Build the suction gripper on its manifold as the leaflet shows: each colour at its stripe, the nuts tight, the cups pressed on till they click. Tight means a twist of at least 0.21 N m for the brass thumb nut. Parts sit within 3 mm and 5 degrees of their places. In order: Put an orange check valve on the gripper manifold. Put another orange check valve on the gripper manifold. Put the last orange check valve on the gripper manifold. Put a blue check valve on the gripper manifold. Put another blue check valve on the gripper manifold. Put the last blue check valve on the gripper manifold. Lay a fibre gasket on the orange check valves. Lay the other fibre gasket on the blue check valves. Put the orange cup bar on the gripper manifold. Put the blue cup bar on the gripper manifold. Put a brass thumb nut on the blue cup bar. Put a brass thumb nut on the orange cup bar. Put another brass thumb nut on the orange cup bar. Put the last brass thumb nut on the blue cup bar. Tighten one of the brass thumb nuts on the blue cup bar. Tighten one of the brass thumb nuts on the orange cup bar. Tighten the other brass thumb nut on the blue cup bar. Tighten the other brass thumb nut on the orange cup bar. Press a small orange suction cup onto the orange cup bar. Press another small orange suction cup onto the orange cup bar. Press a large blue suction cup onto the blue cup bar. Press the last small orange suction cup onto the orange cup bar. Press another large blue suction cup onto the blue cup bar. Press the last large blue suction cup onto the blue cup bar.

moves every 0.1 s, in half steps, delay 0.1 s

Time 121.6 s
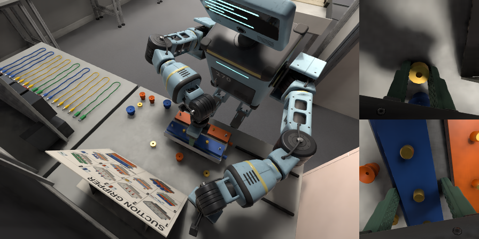C555 R519659338501600500550499586062e479595403 L522679271500600500428500570026e591616305

R471456526500492500500 L506432513
R450458544500484500479 L509416527e526446493
R434470557502476501500 L515416546
R424484565502470501500e442494570 L523426563
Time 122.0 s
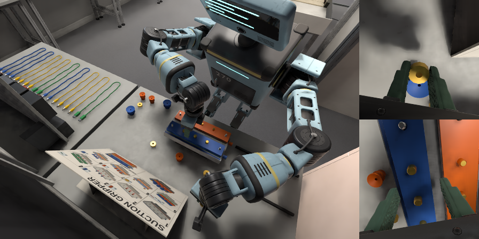C555 R509649346501600500540500592045e471591413 L524661277500600499428500570026e597605303

R423498567500468500500e441504576 L531440577
R423506567501466498500e447506578 L533452588
R423510567503466499500e452514576 L536466595
R423512567502468501500e457520577 L536476598
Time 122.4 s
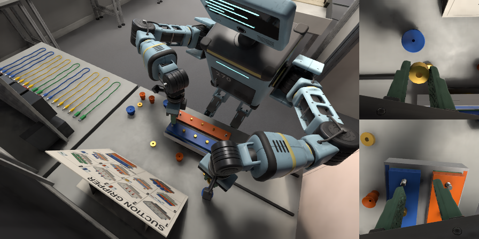C555 R492650361501600500516500599041e459592431 L531651295500600499428500570026e609598301

R424516565502468501500e463518579 L536480598
R424518565502468501500 L535486597
R424518565500468500500 L529494584
R424518565501468498500 L522502565
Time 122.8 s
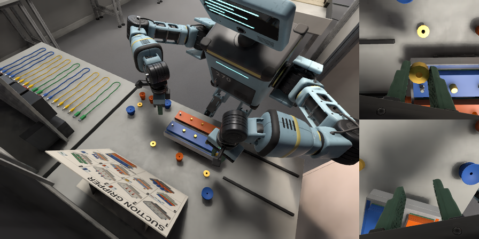C555 R478653374500600500494500600041e453596444 L538648313500600499428500570026e614595301

R424520565502468501500 L514510540
R425524563502468501500e489520579 L509512520
R425526563500466500500e495516578 L503508507
R427526560500468500500 L501504503
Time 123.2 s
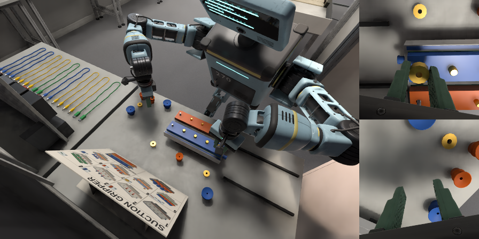C555 R459659390500600500467500594041e449602467 L541650321500600500428500570026e616596301

R439526553502474501500
R453524539502478501500
R471520522500486500500
R485516512500492500500
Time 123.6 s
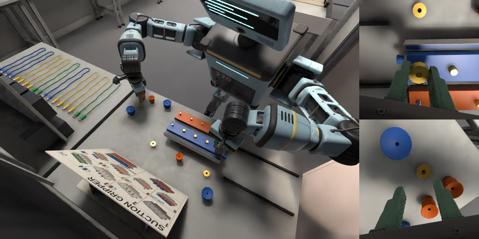C555 R448664399500600500452500588041e449606475 L541650321500600500428500570026e616596301

R494510506
hold
hold
hold
L508502510
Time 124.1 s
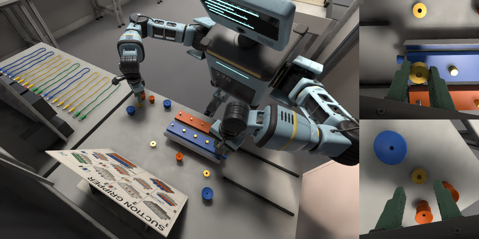C555 R447665400500600500450500587041e449607477 L541650321500600500428500570026e616596301

R500502500 L514504519
R500520500 L512506515502500501500
R500542500 L506508506
R500554500 L502510501
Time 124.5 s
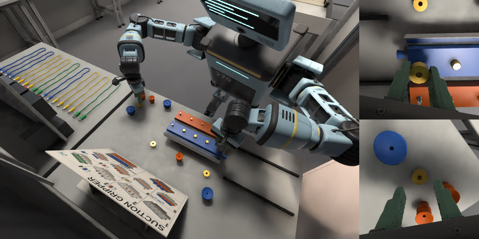C555 R447667400500600500450500587041e449607477 L543651324500600500428500570026e617596300

R500554500 L500514500
R500538500 L500516500
R500522500e499502497 L500516500
R500510500 Le499494502
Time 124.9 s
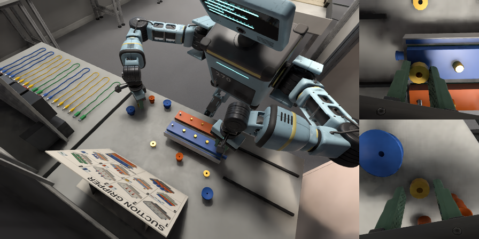C555 R447678400500600500451500587041e448611476 L543654324500600501428499570026e617598300

L500502500
L500500500
R500500500500498500476
hold
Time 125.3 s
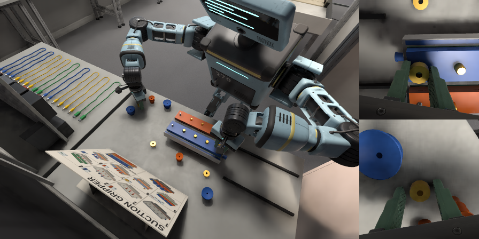C555 R447679400500600500450500587041e448611476 L544655324500600501428499570026e617597300

R500500500500500500500
hold
hold
hold
L500500500500500500515
